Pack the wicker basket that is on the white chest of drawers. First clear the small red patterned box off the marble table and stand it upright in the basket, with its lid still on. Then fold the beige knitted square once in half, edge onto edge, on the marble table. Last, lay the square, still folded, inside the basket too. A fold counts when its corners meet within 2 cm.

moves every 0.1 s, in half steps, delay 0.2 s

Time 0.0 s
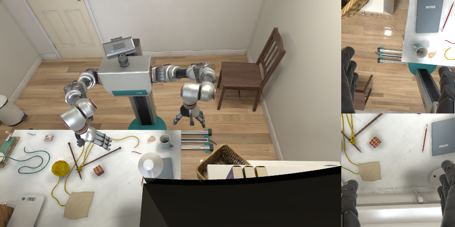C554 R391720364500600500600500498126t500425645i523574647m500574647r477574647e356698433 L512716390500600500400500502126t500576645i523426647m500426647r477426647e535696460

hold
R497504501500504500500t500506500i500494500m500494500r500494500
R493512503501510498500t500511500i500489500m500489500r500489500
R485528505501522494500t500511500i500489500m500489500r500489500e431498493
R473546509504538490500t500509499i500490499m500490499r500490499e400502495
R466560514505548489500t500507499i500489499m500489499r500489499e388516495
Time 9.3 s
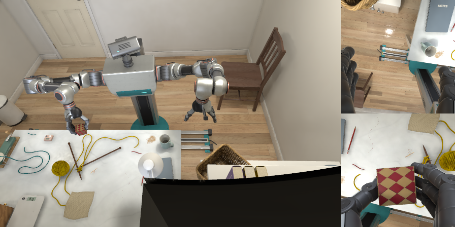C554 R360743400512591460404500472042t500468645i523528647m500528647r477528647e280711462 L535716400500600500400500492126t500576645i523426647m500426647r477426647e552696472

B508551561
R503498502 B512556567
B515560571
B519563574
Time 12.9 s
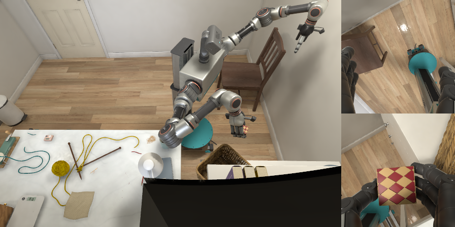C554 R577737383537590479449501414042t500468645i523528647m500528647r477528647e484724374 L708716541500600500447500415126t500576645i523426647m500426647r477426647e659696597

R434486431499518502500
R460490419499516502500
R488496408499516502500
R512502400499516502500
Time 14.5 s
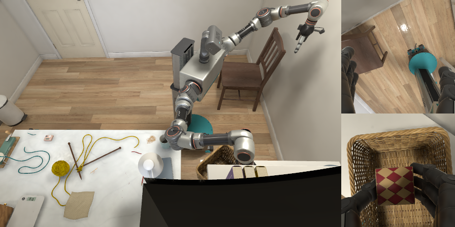C554 R577737314525591467421500439042t500467645i523527646m500527646r477527646e495722371 L708716541500600500447500415126t500576645i523426647m500426647r477426647e659696597

hold
R506522494e494500501
R513548487
R518574478
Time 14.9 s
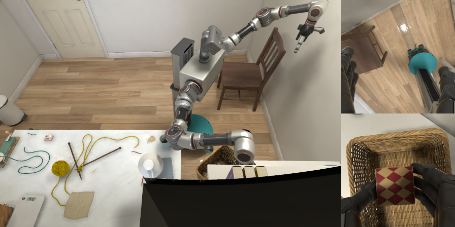C554 R578740313526591466420500440042t500467645i523527646m500527646r477527646e495723371 L708716541500600500447500415126t500576645i523426647m500426647r477426647e659696597

R521594473
R518594478
R513584487498500499500
R507576493
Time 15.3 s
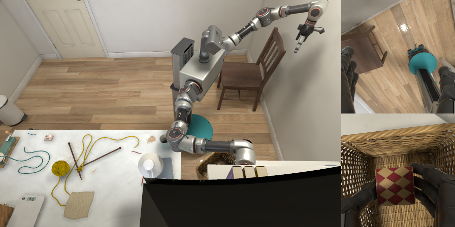C554 R582757309525591467420500440042t500467645i523527646m500527646r477527646e496728370 L708716541500600500447500415126t500576645i523426647m500426647r477426647e659696597

R504570498
R501558498e490510501
R501542498500500500500
R500520500
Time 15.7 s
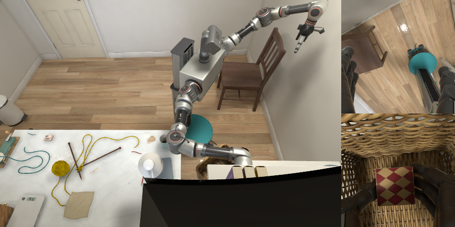C554 R583772308526590466420500440042t500467645i523527646m500527646r477527646e494732370 L708716541500600500447500415126t500576645i523426647m500426647r477426647e659696597

hold
R500500500
hold
hold
R500504500
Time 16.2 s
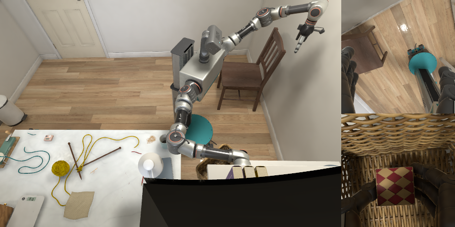C554 R583775307526590466420500440042t500467645i523527646m500527646r477527646e494732370 L708716541500600500447500415126t500576645i523426647m500426647r477426647e659696597

R500508500
R500510500
R500512500
R500512500
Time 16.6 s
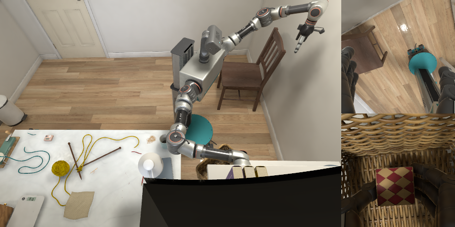C554 R583777307526590466420500440042t500467645i523527646m500527646r477527646e494733370 L708716541500600500447500415126t500576645i523426647m500426647r477426647e659696597

R500512500
R500516500
R500500500
hold
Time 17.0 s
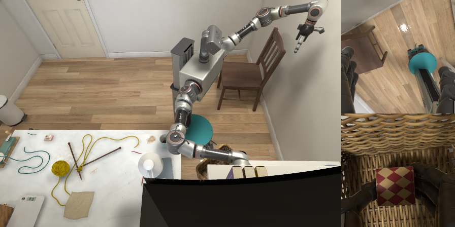C554 R583778308526590465420500440042t500467645i523527646m500527646r477527646e494733370 L707716542500600500447500415126t500576645i523426647m500426647r477426647e659696597

hold
Rt500517496i500492498m500492498r500492498
hold
hold
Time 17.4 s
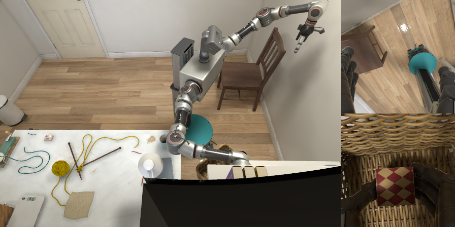C554 R583778308526590466420500440042t500467645i523527646m500527646r477526646e494733370 L708716541500600500447500415126t500576645i523426647m500426647r477426647e659696597

Rt500510498i500495499m500495499r500495499
Rt500502500i500499500m500499500r500499500
Rt500499500i500501500m500501500r500501500
Rt500499500i500501500m500501500r500501500
Rt500498500i500502500m500502500r500502500
Rt500498500i500503500m500503500r500503500
Rt500493500i500509500m500509500r500509500
Rt500491499i500511500m500511500r500512500
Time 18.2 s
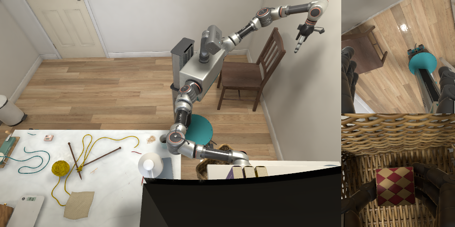C554 R583778307525590466420500440048t500464646i523530647m500529646r477529646e494733370 L708716541500600500447500415126t500576645i523426647m500426647r477426647e659696597

Rt500494499i500509500m500509500r500512500
Rr500506500
hold
hold
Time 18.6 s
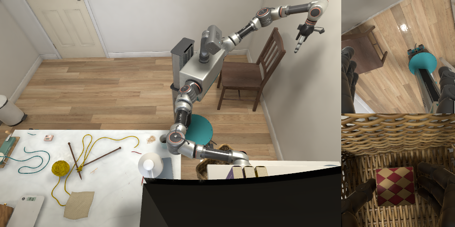C554 R583778307525590466420500440066t500457645i523540647m500540646r477541646e494733370 L708716541500600500447500415126t500576645i523426647m500426647r477426647e659696597

Rm500501500
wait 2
R498488503
R494470506
R490444513
R487420518
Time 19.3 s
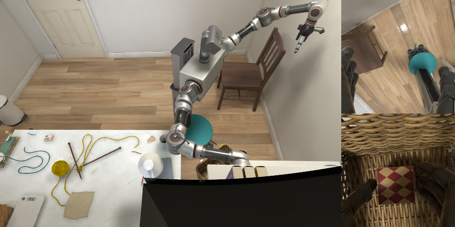C554 R582775308526590466420500440066t500457645i523540647m500541646r477541646e493733370 L708716541500600500447500415126t500576645i523426647m500426647r477426647e659696597

R485404521
R484400526
R484410534501494503500e494474506
R484424549502484504500e489476507
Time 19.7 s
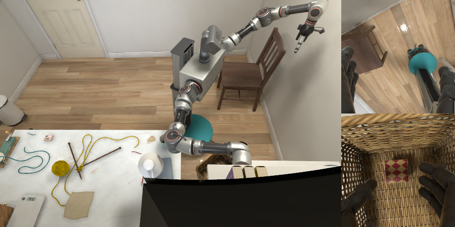C554 R579755313526590466420500440066t500457645i523540647m500541646r477541646e492729371 L708716541500600500447500415126t500576645i523426647m500426647r477426647e659696597

R482442571504474505500
R481460589504466505500
R483470597504460505500
R482474602506456506500
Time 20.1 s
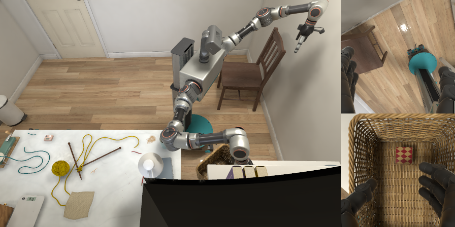C554 R575742327529591471432499427066t500457645i523540647m500541646r477541646e487727373 L708716541500600500447500415126t500576645i523426647m500426647r477426647e659696598

R483476604507454507500
R483478604507454507500
R487484598505452508500
R492492586504450509500
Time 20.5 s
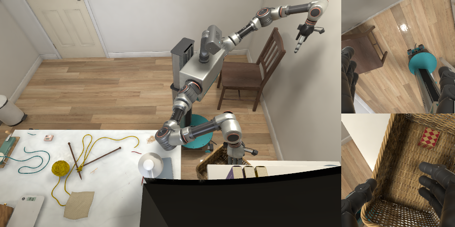C554 R571737350532593484459499409067t500457645i523540647m500541646r477541646e481728374 L708716541500600500447500415126t500576645i523426647m500426647r477426647e659696597

R497502573502448513500
R501508567502448513500
R504512563502446513500e509482501
R504514563501444514500
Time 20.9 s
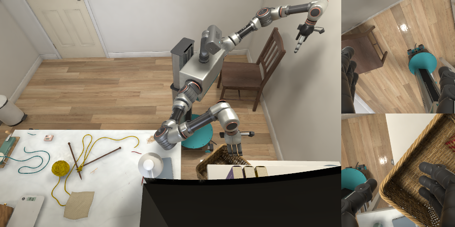C554 R570736367529596495496497400067t500457645i523540647m500541646r477541646e481727374 L708716541500600500447500415126t500576645i523426647m500426647r477426647e659696597

R504512563499444513500
R505512561500446512500
R504512559500450512500
R503510553500456512500
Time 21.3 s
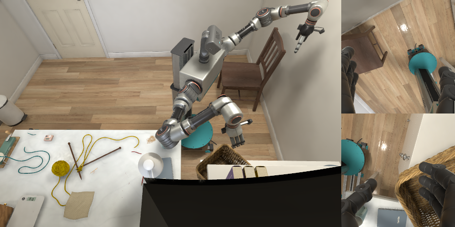C554 R570739381519598504537497407067t500457645i523540647m500541646r477541646e484724374 L708716541500600500447500415126t500576645i523426647m500426647r477426647e659696597

R502508539502466508500
R501504524501480506500
R501502510501490503500
hold
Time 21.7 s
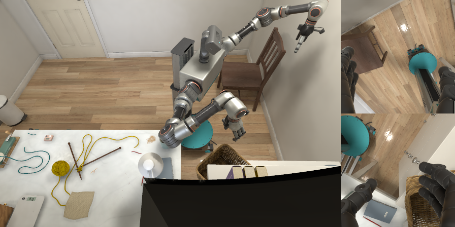C554 R571741390511599508559500419067t500457645i523540647m500541646r477541646e488721374 L708716541500600500447500415126t500576645i523426647m500426647r477426647e659696597

hold
hold
B499499500
B494497498
B487493496
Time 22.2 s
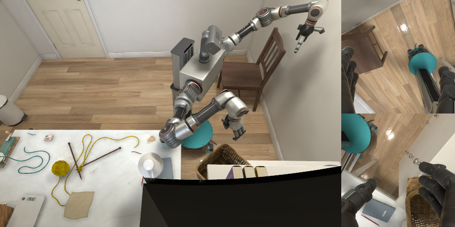C554 R571741390511599508561500420067t500457645i523540647m500541646r477541646e488721373 L708716541500600500447500415126t500576645i523426647m500426647r477426647e659696597

B481488494
B474485493
R494500499 B468482491
B463478489
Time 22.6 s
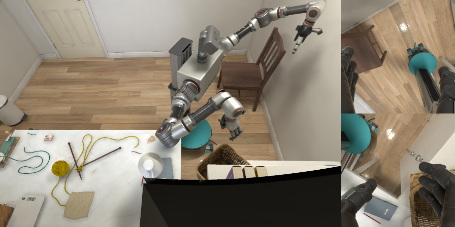C554 R560741390511599508559500419067t500457645i523540647m500541646r477541646e477721375 L699717539500600500445500416126t500576645i523426647m500426647r477426647e651696596

B458475488
B454472487
B451468485
B447466484
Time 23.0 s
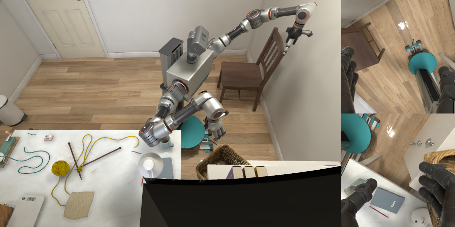C554 R538741390511599508557500418067t500457645i523540647m500541646r477541646e451721377 L682717534500600500443500418126t500576645i523426647m500426647r477426647e633696592

B444464483
B443461483
B443460482
B442459482
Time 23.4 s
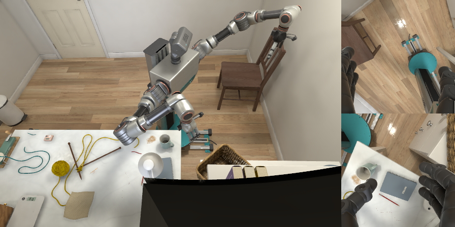C554 R503741389512599507553500415067t500457645i523540647m500541646r477541646e414721381 L654717527500600500439500421126t500576645i523426647m500426647r477426647e607696586

B443458482
B444457483
B446458483
B449459483
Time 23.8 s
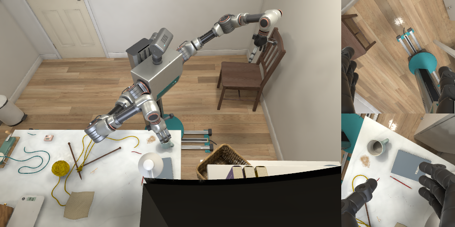C554 R464741389512599507548500412067t500457645i523540647m500541646r477541646e376721386 L622716519500600500435500424126t500576645i523426647m500426647r477426647e579696581

B452460484
B455462485
B459465487
B464468488
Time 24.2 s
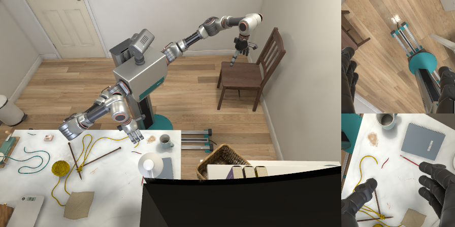C554 R425741390513599506543500410067t500457645i523540647m500541646r477541646e341721391 L590716510500600500431500428126t500576645i523426647m500426647r477426647e554696575

B469472489
B474476491
B479480493
B484485495
